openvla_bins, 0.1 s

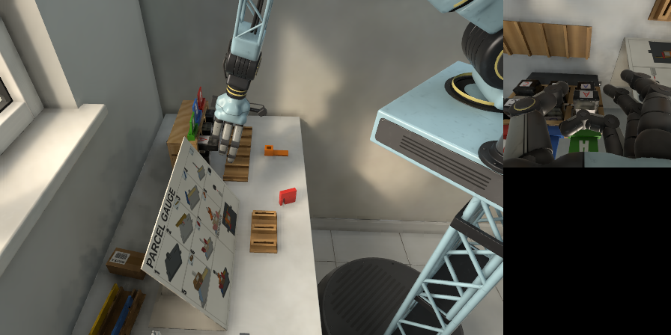R -88 -84 1097, -24 72 65, -4 66 -75, 63, tips 0 -46 176, 30 67 179, 0 40 178, -30 -25 119. Base. Camera 840, 0 -74 -67

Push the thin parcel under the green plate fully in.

128 128 128 128 128 128 106 128 128 128 128 128 128 128 128 128 128 128 128 128 128 128
